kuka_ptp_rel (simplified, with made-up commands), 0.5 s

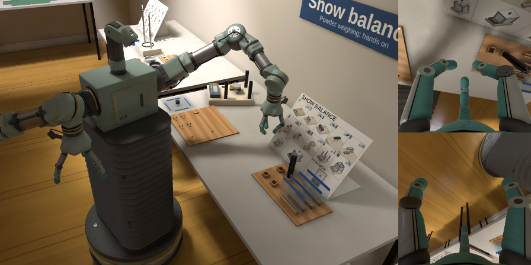R joints 125 67 -94 124 -112 134 100, 340 -329 272, 0 0 -100, 0 100 0, 142, tips 0 -82 147, 71 41 147, -71 41 147. L joints -37 133 15 89 -74 76 19, 480 460 170, 0 0 -100, 86 51 0, 35, tips 0 26 146, 22 -12 146, -22 -13 147. Torso joints 250. Base. Camera 1231 -597 1029, -62 54 -58, 64 77 2

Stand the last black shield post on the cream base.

R: PTP_REL {A1 0.20, A2 0.17, A3 0.17, A4 0.38, A5 0.12, A6 0.15, A7 0.19}
L: PTP_REL {A1 0.51, A2 -0.22, A3 -0.22, A4 0.48, A5 -0.19, A6 -0.07, A7 0.21}
L: GRIP(34.9)
SET_base({forward 112.2, left -21.8, turn_left 0.02})
